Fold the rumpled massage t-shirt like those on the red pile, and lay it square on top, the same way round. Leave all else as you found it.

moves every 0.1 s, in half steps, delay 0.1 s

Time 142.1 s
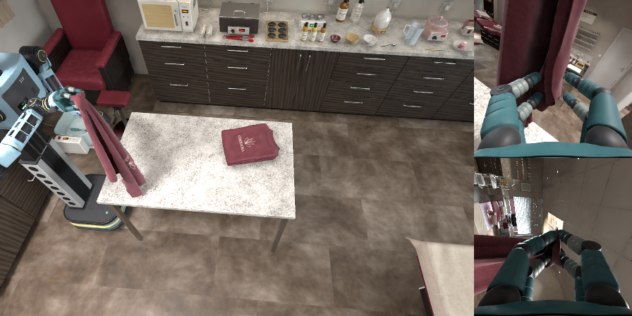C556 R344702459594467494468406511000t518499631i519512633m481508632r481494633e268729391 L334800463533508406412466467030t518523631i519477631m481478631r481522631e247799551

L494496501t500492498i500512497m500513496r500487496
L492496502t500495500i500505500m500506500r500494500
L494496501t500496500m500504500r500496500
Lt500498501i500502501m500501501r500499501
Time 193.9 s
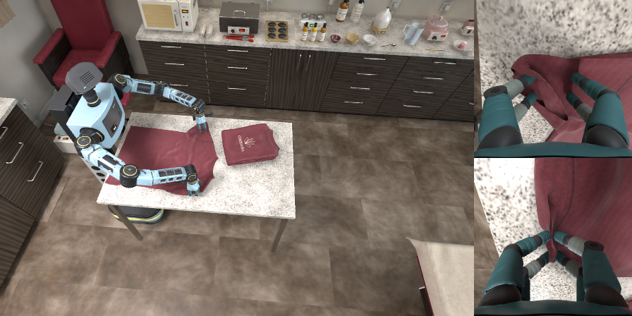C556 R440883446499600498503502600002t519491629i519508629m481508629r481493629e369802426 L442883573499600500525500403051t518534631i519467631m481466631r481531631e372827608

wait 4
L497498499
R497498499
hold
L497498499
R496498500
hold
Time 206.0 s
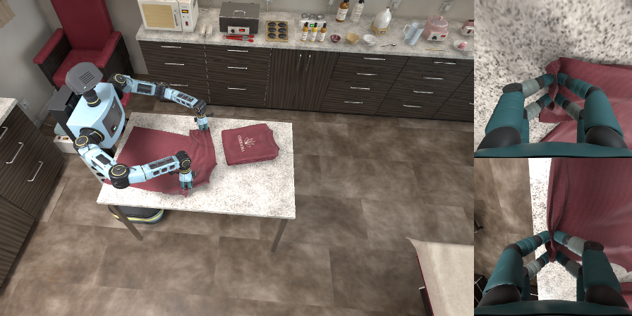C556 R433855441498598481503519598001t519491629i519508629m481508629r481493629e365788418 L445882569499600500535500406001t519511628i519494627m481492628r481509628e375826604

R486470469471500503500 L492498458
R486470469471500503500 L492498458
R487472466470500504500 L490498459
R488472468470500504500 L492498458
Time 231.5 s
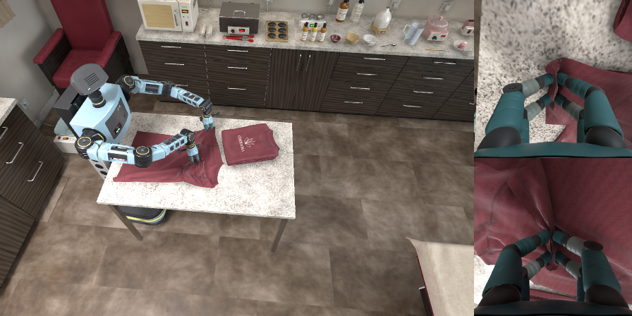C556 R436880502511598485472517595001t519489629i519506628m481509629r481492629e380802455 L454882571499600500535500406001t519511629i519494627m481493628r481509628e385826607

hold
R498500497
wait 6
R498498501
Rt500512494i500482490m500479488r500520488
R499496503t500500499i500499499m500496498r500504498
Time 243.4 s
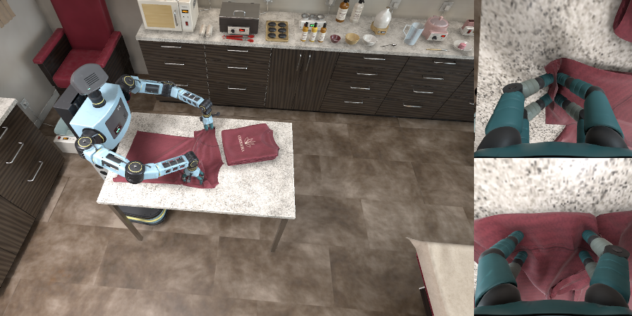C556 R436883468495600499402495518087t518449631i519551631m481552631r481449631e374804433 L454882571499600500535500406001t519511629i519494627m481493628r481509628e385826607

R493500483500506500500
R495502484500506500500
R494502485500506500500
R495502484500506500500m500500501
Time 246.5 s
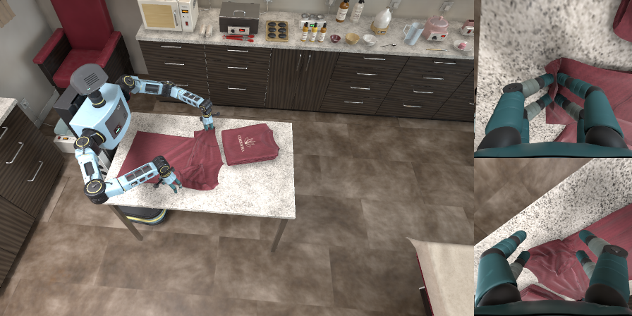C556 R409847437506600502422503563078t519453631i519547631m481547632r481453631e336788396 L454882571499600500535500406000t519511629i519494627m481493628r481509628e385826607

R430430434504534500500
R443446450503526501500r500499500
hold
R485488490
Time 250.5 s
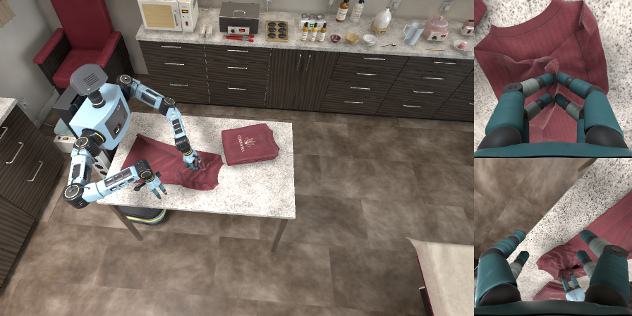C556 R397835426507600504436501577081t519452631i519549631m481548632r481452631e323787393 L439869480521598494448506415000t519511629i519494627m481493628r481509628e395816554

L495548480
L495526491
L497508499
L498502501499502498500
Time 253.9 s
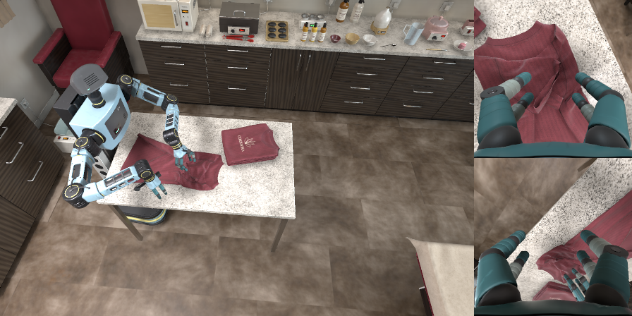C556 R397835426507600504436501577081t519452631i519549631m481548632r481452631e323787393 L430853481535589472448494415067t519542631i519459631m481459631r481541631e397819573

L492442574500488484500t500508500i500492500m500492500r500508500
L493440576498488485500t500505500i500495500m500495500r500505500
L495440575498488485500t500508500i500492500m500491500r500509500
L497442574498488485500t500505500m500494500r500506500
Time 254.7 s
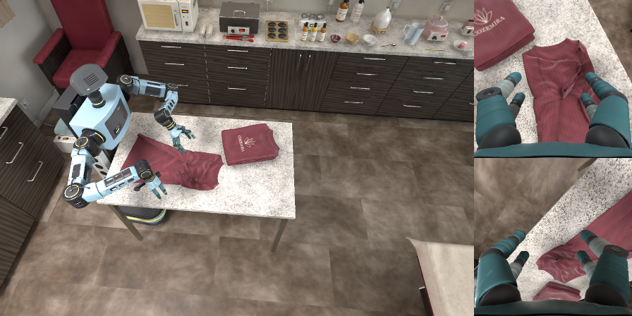C556 R397836426507600504436501577081t519452631i519549631m481548632r481452631e323787393 L428834504553580474457499410097t519557631i519444631m481444631r481556631e397815593

L489456557495508487500t500506500i500494500m500494500r500506500
L489456557495508487500t500505500i500495500m500495500r500505500
L487456558495508487500t500505500i500495500m500495500r500505500
L485458555495506487500
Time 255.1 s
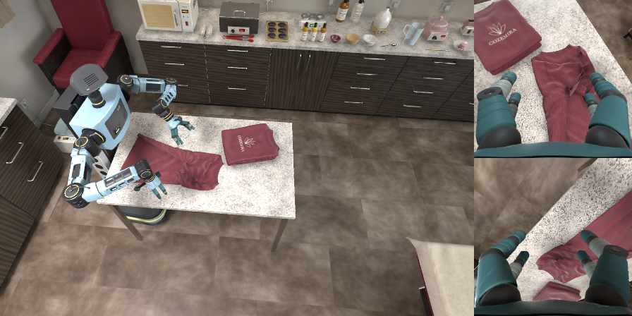C556 R397835426507600504436501577081t519452631i519549631m481548632r481452631e323787393 L427827512558576469453499412110t519563631i519437631m481437631r481563631e394814602

L488470539
L493484520498502497500
L497494506
hold
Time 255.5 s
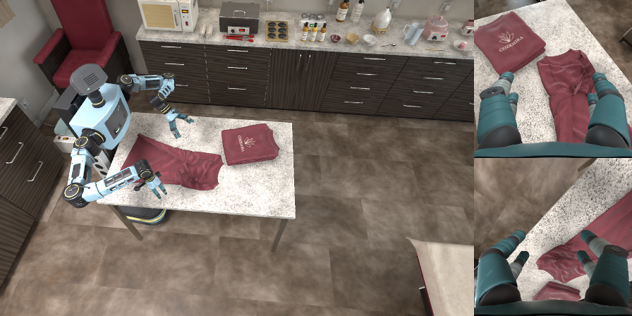C556 R397835426507600504436501577081t519452631i519549631m481548632r481452631e323787393 L425821519561571465451500413112t519566631i519434631m481434631r481566631e391811610

hold
hold
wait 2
L500500504
hold
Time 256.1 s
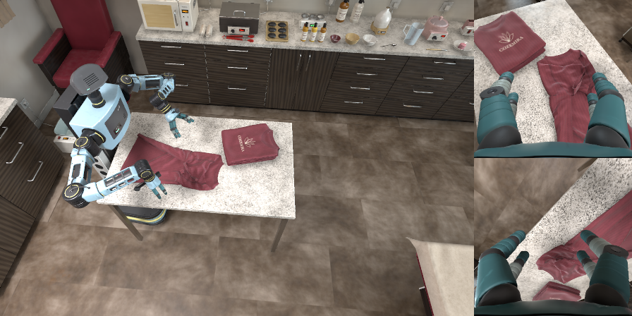C556 R397835426507600504436501577081t519452631i519549631m481548632r481452631e323787393 L425821519561572465451500413112t519566631i519434631m481434631r481566631e391811610

hold
hold
hold
B497500500
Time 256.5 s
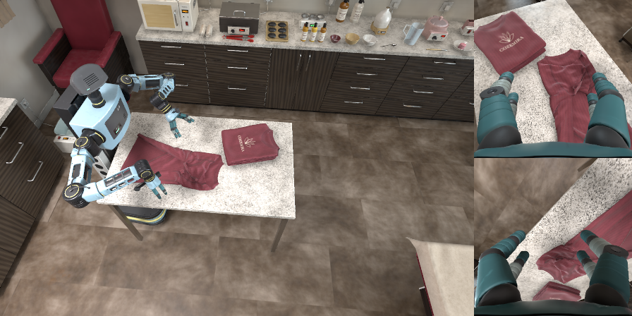C556 R397835426507600504436501577081t519452631i519549631m481548632r481452631e323787393 L425821519561572465451500413112t519566631i519434631m481434631r481566631e391811611

B489498501
B477496502
B464494503
B454492503
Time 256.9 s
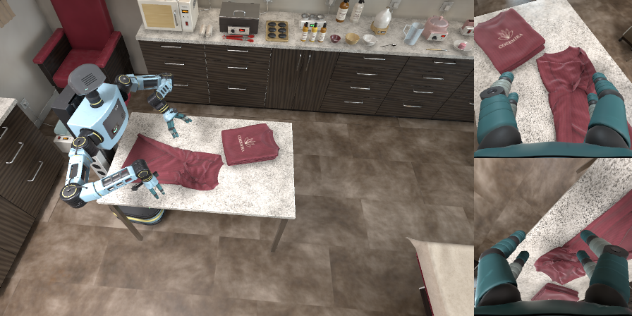C556 R389836427506600504435501576081t519452631i519549631m481548632r481452631e314787393 L417822520560572466451499413112t519566631i519434631m481434631r481566631e381811611

B446491504
B440490505
B437489505
R501500502 B437489505
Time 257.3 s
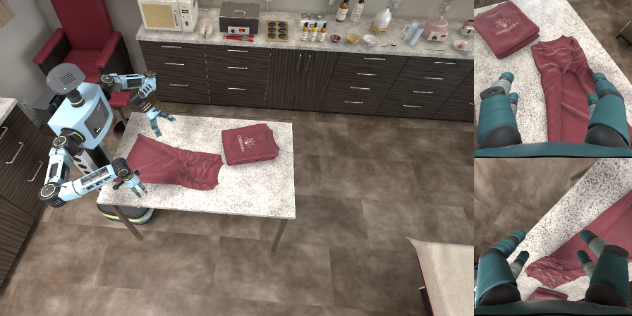C556 R364835428507600504434501575081t519452631i519549631m481548632r481452631e291787394 L391821522561572466452500412112t519566631i519434631m481434631r481566631e355811613

B439490505
B443490504
B449491504
L501500502 B459493503
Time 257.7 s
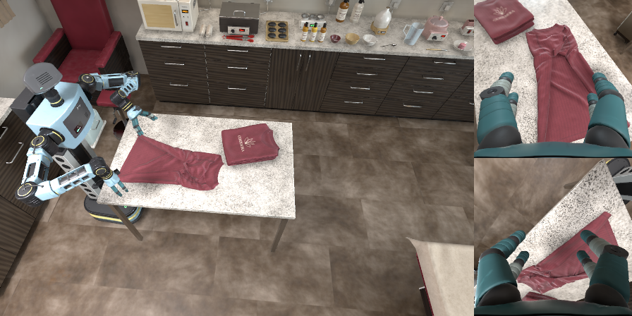C556 R340835430507600504433501574081t519452631i519549631m481548632r481452631e268787394 L365821523562571467453500412112t519566631i519434631m481434631r481566631e328811614

B470495502
B482497501
hold
hold
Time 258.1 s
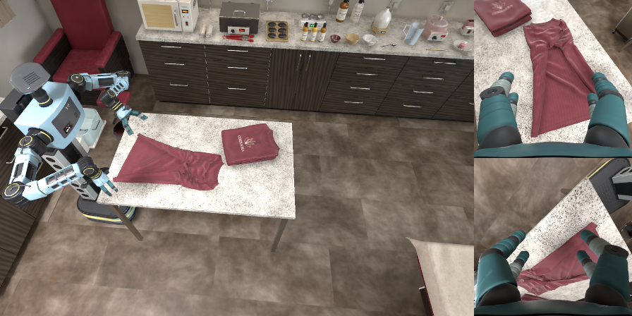C556 R331835430507600504433501574081t519452631i519549631m481548632r481452631e260787394 L356821524562571468454500411112t519566631i519434631m481434631r481566631e319811614

R496518521499510503500 L496526516504500511500t500498500i500503500m500503500r500497500 B500500500
R485534539499520503500r500501500 L482546529509498520500t500496501i500506502m500506502r500494502
R471544554498526501500t500504500i500494500m500495500r500507500 L468562540513498527500t500488504i500518505m500518505r500482505
R470548557498528501500t499500500i500501500m500501500r500501500 L467568542514498529500t500496500i500504500m500504500r500496500
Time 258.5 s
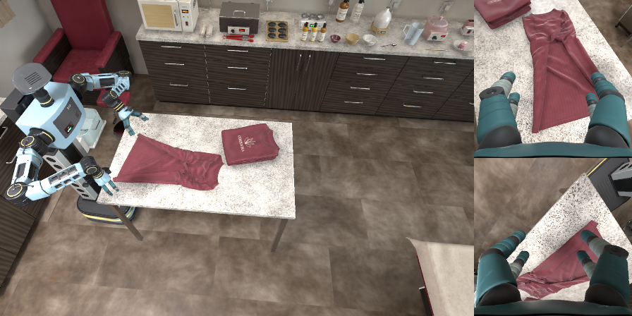C556 R331839433506600503438501578081t519452631i519549631m481548632r481452631e260788394 L355826527557577470454499411110t519564632i519437632m481437632r481563632e318812615

R476552558498528504500t500504500i500495500m500495500r500505500 L472572544515498530500
R478554557499530505500t500499500i500501500m500501500r500498500 L478574543515498530500t500496498i500501497m500501497r500499497
R477554555500530504500 L478572543515498530500t500499499i500499498m500499498r500500498
R476554553499530503500t500499500i500501500r500498500 L478570545515498530500t500496499i500502499m500502499r500498499
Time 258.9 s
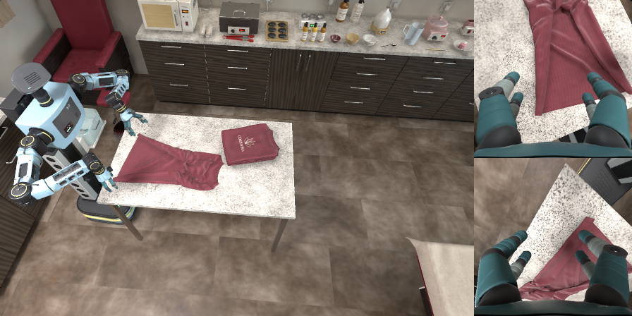C556 R326849444504600501454501589077t519454631i519546631m481546632r481455631e264790395 L350840535541588479455499410096t519556632i519444632m481444632r481556632e313813620

R476554553499528503500 L475568545515498530500t500497499i500503499m500503499r500496499
R478552554499528503500r500501500 L475568545515498530500t500496500i500504500m500504500
R479552556500528504500t500504500i500494500m500494500r500506500 L474570543515498530500t500495500i500505500m500505500r500495500
R478552554500530504500t500500499i500501500m500501500r500500499 L475572545515498530500t500495500i500505500m500505500r500494500
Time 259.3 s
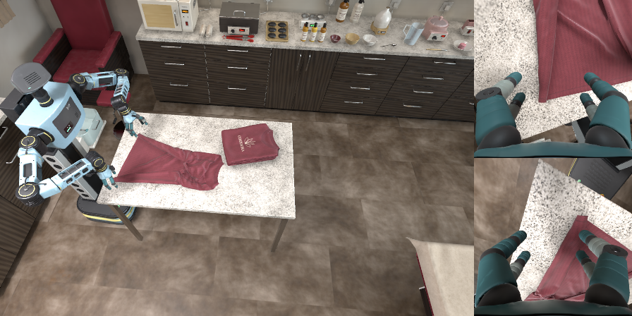C556 R323858453502600500470501595076t519454631i519546631m481546632r481455631e269793397 L346853542525596487456499410090t519553631i519447631m481447631r481552631e310815623

R477552555499530503500t500504500i500495500m500495500r500505500 L475572545515498530500t500495500i500505500m500505500r500494500
R475552556499530503500t500499500i500501500m500501500r500498500e542518520 L477572544515498530500t500495500i500510500m500510500r500494500
R476552553499528503500 L476570539515498530500t500495500i500505500m500505500r500494500
R478552545499526503500t500499500 L481566534514498529500t500495500i500505500m500505500r500494500
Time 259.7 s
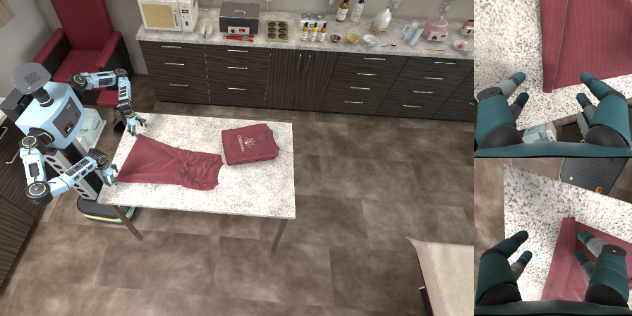C556 R319867462500600499487501599073t519455631i519544632m481544632r481456631e276797400 L342865549508600496458500409076t519546631i519455631m481455631r481546631e308816624

R482552533499520503500 L483562526509500520500t500498500i500501500m500501500r500498500
R488550523 L488556519506500510500t500493500i500511500m500511500r500489500
R492548514 L490550510502500503500t500498500i500503500m500503500r500498500
R493544508 L494548506t500494500i500509500m500509500r500490500
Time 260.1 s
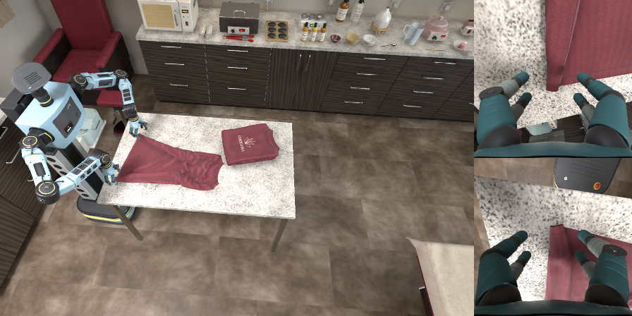C556 R317875466498600498495502600074t519455631i519545632m481545632r481455631e280800403 L340874553499600500458500409067t519542631i519459631m481459631r481540631e307818624

R497542502 L497546502t500501500i500498500m500498500r500503500
R498540501 L497542499
R498528501 L497528499
hold
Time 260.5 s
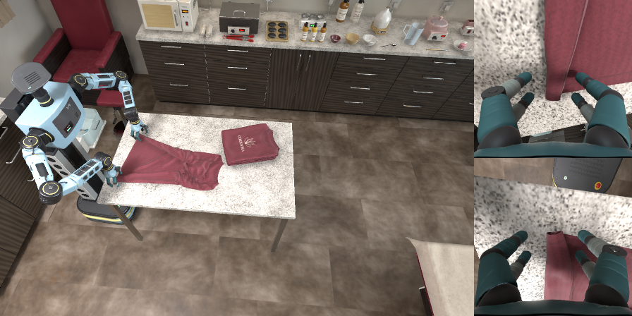C556 R317883467498600498495502600074t519455631i519545632m481545632r481455631e281804404 L340883553499600500458500409066t519541631i519460631m481460631r481540631e306821623

R498504501 L498504501
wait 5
L499498498
hold
hold
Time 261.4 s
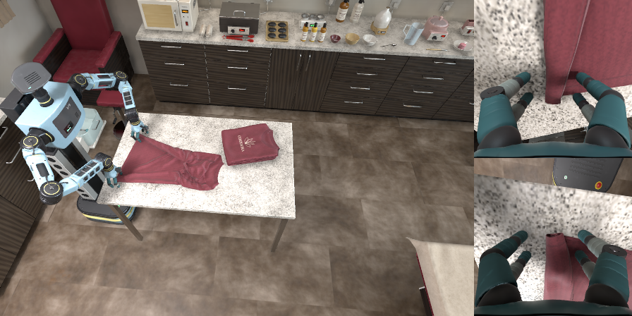C556 R317883467499600498495502600074t519455631i519545632m481545632r481455631e281804404 L340883553499600500458500409067t519542631i519459631m481459631r481541631e306821623

hold
R504498502t500505500i500496500m500497500r500505500 L501498502t500495500i500505500m500505500r500495500
R511496503t500511500i500490500m500491500r500511500 L504496502t500489500i500511500m500511500r500489500
Rt500512500i500489500m500490500r500512500 Lt500488500i500512500m500512500r500488500
Rt500511500i500489500m500489500r500512500 L502498503t500499500i500502500m500502500r500498500
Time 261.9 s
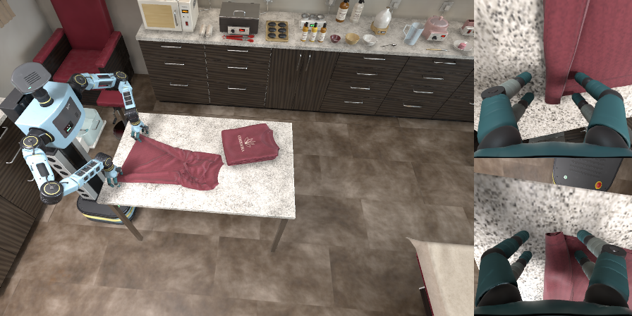C556 R318883467498600498495501600062t519462631i519540632m481541632r481461631e282804405 L340883553499600500458500409054t519535631i519464631m481464631r481536631e306821623

Rt500505500i500496500m500496500r500505500 Lt500493499i500511498m500511498r500489498
Rt500503500i500495500m500495500r500504500 L498498501t500496500i500504500m500504500r500496500
Rt500502499i500497499m500497499r500503499 Lt500491499i500512498m500512498r500488498
Rt500506499i500491498m500491498r500509498 Lt500499500i500500501m500500501r500499500
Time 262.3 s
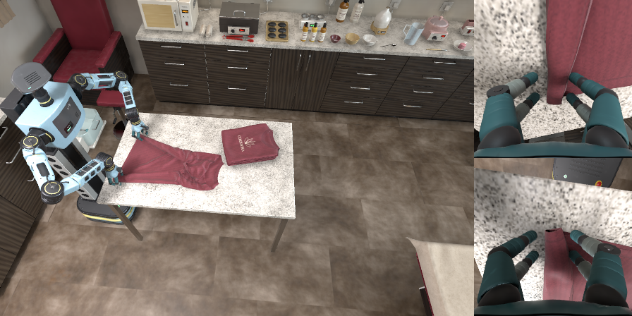C556 R319883467499600498495502600047t519469631i519533632m481533632r481468631e282804405 L340883554499600500458500409039t519528631i519473631m481473631r481528630e306821623

Rt500502500i500497499m500497499r500503499 Lt500496499i500506499m500506499r500494499
Rt500506500i500491499m500491499r500509499 Lt500496501i500503501m500503501r500497501
Rt500504501i500496501m500496501r500503501 Lr500497501
Rr500503501 Lt500499500i500499500m500499500r500501501
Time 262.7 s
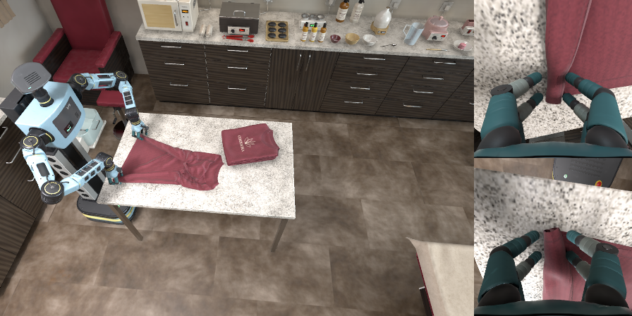C556 R319883467499600498495502600036t519474631i519526630m481527630r481475630e282804405 L341883553499600500458500409030t519523631i519478631m481478631r481522630e306821623

Rt500501500i500498500m500498500r500501500 Lt500496499i500507498m500507498r500494499
Rt500509498i500487497m500487497r500513497 Lt500494498i500511497m500511497r500490498
Rt500501500i500499500m500499500r500500501 Lt500493498i500512497m500512497r500489497
Rt500505499i500493498m500493498r500506499 Lt500492498i500513496m500513496r500487496
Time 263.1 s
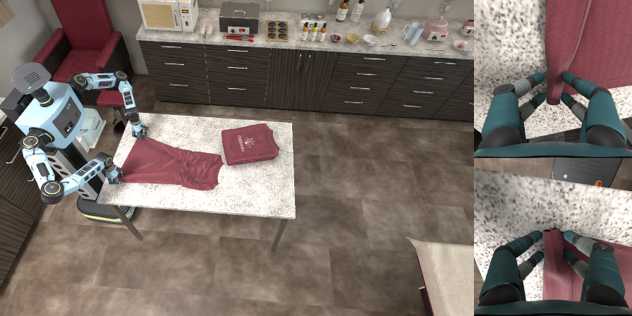C556 R319883467499600498495502600023t519480630i519519630m481520630r481481630e282804405 L340883553499600500458500409018t519519630i519484629m481484629r481517630e306821623

Rt500512496i500484494m500483494r500516494 Lt500486495i500520491m500520491r500480491
Rt500520491i500471486m500471486r500529486 Lt500482493i500525487m500525487r500475487
Rt500520491i500472485m500472485r500528485 Li500520490
Rt500514494i500479489m500478488r500522488 Li500519490
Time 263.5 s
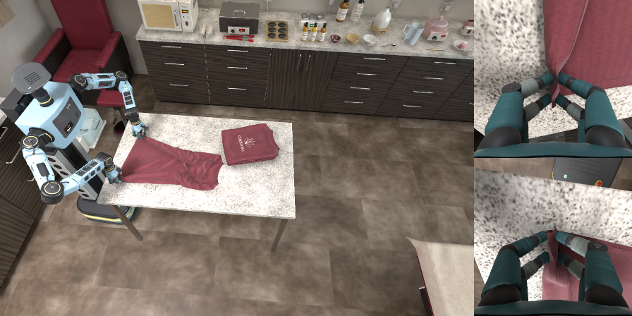C556 R319883467499600498495502600001t519490627i519507626m481509627r481492627e282804405 L340883553499600500458500409001t519511628i519494626m481493627r481509628e306821623

Lt500485493i500521488m500523487r500476487
Rt500514494 Lt500484492
Rt500515494m500478488 Li500521487r500475486
Rt500515493i500479488m500477487r500523487
Lm500524485
Rt500516493i500478487
hold
Rt500516492
Rt500516492i500477487m500476486r500524486
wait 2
R500496504500502500500i500476486 L499492494500496500500
R502492508500506500500 L498486485500494500500
R504488514500508500500m500475486 L498478476500490500500
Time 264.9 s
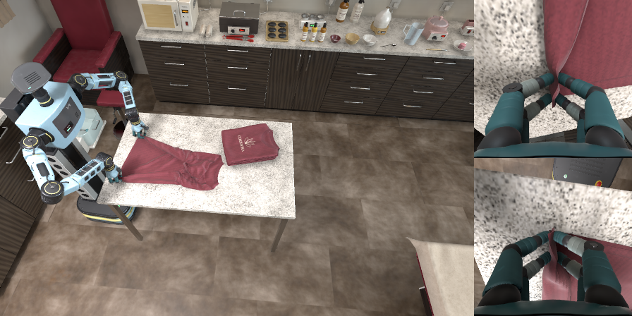C556 R319883468498600498496502600000t519490629i519507628m481508628r481492628e283804405 L340882553499600500459500409001t519511628i519495627m481493628r481509628e307821623

R503488517500508500500 L496476470500490500500
R503488521500508500500 L493478465500490500500
R503488526500508500500t500517491r500525485e522496515 L491482461500490500500
R503488529500510500500 L489484458500490500500
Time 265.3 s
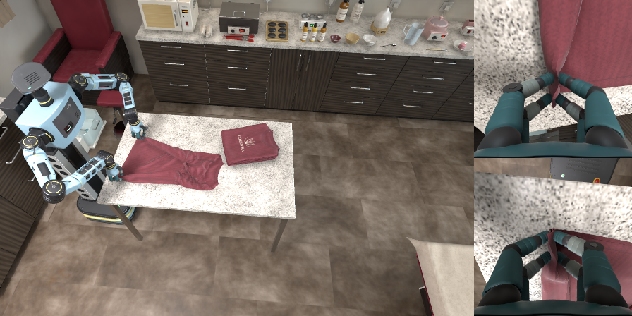C556 R320881471498600498501502600000t518490629i519507628m481508628r481492628e285804407 L340879548499600500464500407001t519511628i519495627m481493628r481509628e309822619

R503490529500510500500 L490486455500490500500
R504492528500510500500 L488490451500490500500
R506496527502508499500 L487496450500490500500i500522487
R506500527502508499500m500475485 L487502450500490500500
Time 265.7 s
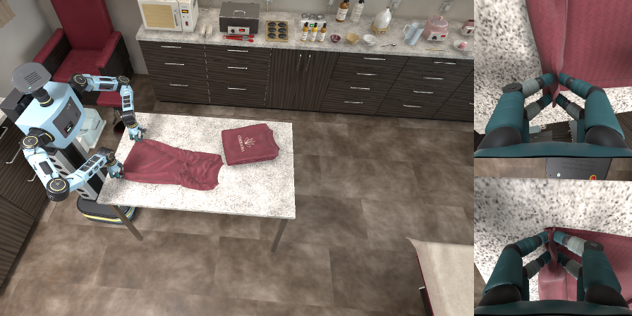C556 R320879475498600498506502600000t518490629i519507628m481508629r481492629e289804410 L339877540499600500470500405001t519511628i519495627m481493628r481509628e313825612

R503504526502508499500 L486506452500488500500
R502506524500510500500 L489510458499488498500
R501508522500510500500 L490514462499490498500t500483492
R504510519499510498500 L492516470499490498500
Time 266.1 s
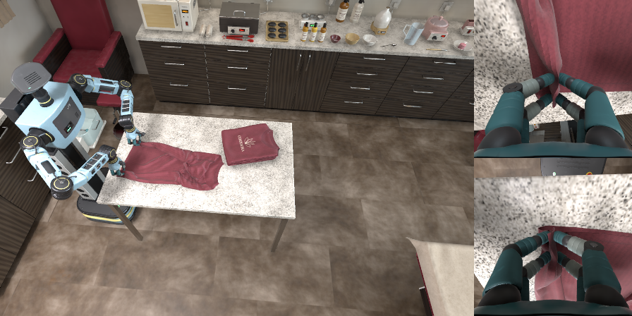C556 R321880479498600499511501599000t518490629i519507628m481508629r481491629e292806413 L337878533499600501476500403001t519512628i519495627m481493628r481509628e314828606

R502510515499508498500 L494518478500490500500
L494514485r500475485
L496508493
hold
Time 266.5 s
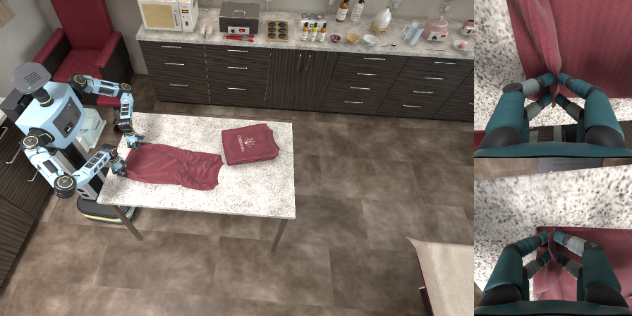C556 R322882482498600498515502599000t518490629i519507628m481508629r481491629e293807414 L336881529499600501481500402001t518511629i519494627m481493628r481509628e315829603

R498500501
hold
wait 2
R499498505500496500500 L497498495
R498498508500490500500 L497498490
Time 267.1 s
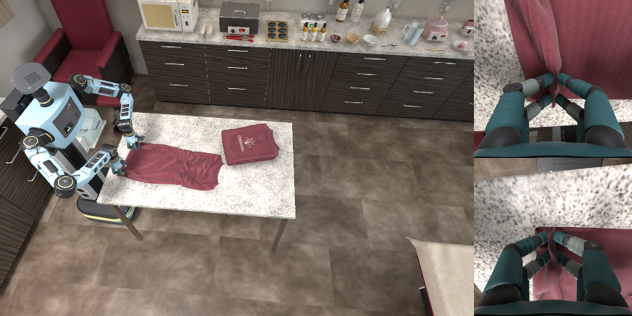C556 R322882482499600498516502599000t518490629i519507628m481508629r481491629e293807414 L336881529499600501481500402001t518511629i519494627m481493628r481509628e315829603

R500498512500484500500 L497498488
R500500512500484500500t500515493i500479488m500478487r500523487 L499498487t500484493i500521488m500523487r500476486
R500498512500486500500t500512494i500483491m500482490r500519490 L497498488t500486494i500518490m500520489r500479488
R498498513t500511496i500485493m500484492r500517492 L498500489t500487495i500517491m500519490r500480490
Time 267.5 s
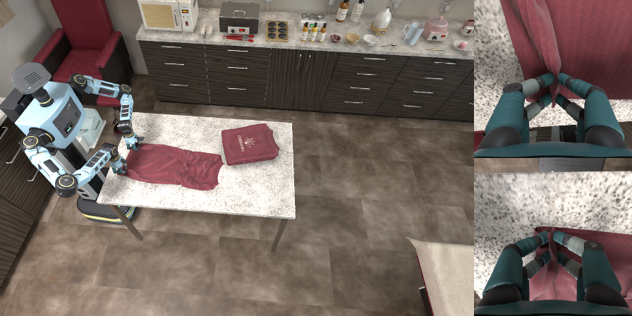C556 R322882483499600498508502600001t518490629i519507628m481508629r481491629e294807415 L336881527499600501481500402001t518511629i519494627m481493628r481509629e315830601

R498498513500494500500t500507497i500490496m500490495r500511495 L497500490t500491497i500511495m500513494r500486494
R497498511500496500500t500497501i500503501m500502500r500498500 L497498490t500502500i500496501m500498500r500500499
R497498511500496500500t500489502i500513503m500513502r500488502 L497498490t500510502i500485503m500487502r500511502
R499494510500496500500t500487502i500515503m500514502r500486502 L498494492t500512502i500483503m500485502r500513502
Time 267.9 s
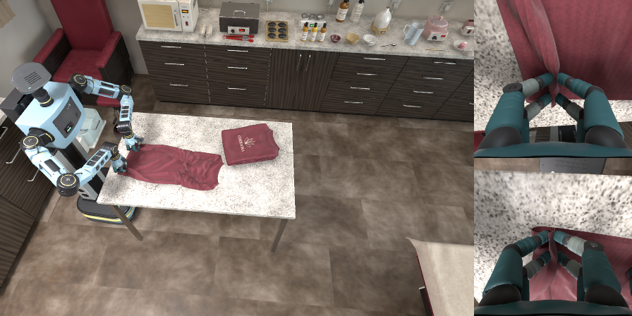C556 R322882486498600498504502600007t518487630i519510629m481511629r481489629e295807417 L336881525499600501481500402007t518513630i519491628m481490629r481511629e316830599

R500480507500496500500t500489501i500514502m500513502r500487502 L498482497i500484503m500485503r500514503
R501464502500496500500t500496500i500507501m500506501r500494501 L498466501t500504500i500493501m500493501r500507501
R499454498500496500500i500502500 L499456505r500502500
R500450496500496500500 L500450507i500501500
